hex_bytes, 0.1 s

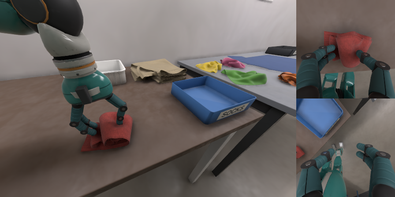R 355 -22 172, -1 100 0, 94 1 -33, 55, tips 0 -37 145, 12 35 147, -12 35 147. L -115 212 182, 7 100 1, 95 -7 29, 52, tips 0 35 145, 12 -34 146, -12 -34 146. Base. Head 8 35. Camera 258, 0 57 82, 100 0 0

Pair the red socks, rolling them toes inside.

8008008008008008009068008008008008008008008008008018117BF8677F77FC923800800800800800800800800800800800800800800
